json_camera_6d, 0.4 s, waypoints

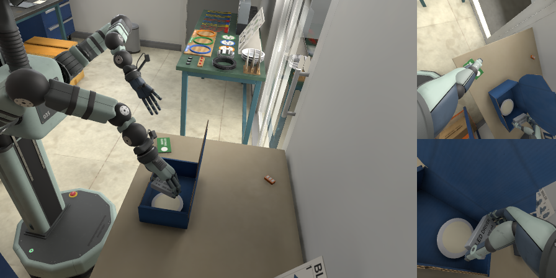R -140 151 897, -9 78 63, 89 34 -30, 81, tips 13 -8 104, 17 88 104, 3 87 106, -10 86 103. L -216 -142 1072, 50 73 -46, -16 -45 -88, 25, tips 46 -87 62, 23 -120 81, 4 -129 86, -15 -122 82. Base. Camera 1628, 9 -78 -62
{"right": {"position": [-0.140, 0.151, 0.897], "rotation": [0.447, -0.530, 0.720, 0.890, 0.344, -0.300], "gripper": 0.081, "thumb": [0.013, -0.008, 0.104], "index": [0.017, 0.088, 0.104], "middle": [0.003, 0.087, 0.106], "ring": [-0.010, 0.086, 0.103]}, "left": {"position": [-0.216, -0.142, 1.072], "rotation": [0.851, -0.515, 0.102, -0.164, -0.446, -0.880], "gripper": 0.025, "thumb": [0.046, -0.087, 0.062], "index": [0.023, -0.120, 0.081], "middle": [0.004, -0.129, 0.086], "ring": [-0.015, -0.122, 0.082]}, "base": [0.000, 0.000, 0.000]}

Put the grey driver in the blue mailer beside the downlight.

{"right": {"position": [-0.110, 0.103, 0.961], "rotation": [0.170, -0.607, 0.776, 0.982, 0.173, -0.079], "gripper": 0.069, "thumb": [0.012, 0.007, 0.107], "index": [0.017, 0.079, 0.107], "middle": [0.003, 0.084, 0.106], "ring": [-0.010, 0.083, 0.102]}, "left": {"position": [-0.216, -0.142, 1.072], "rotation": [0.857, -0.506, 0.098, -0.165, -0.449, -0.878], "gripper": 0.025, "thumb": [0.047, -0.087, 0.062], "index": [0.022, -0.120, 0.082], "middle": [0.004, -0.129, 0.086], "ring": [-0.015, -0.122, 0.082]}, "base": [0.000, 0.000, 0.000]}
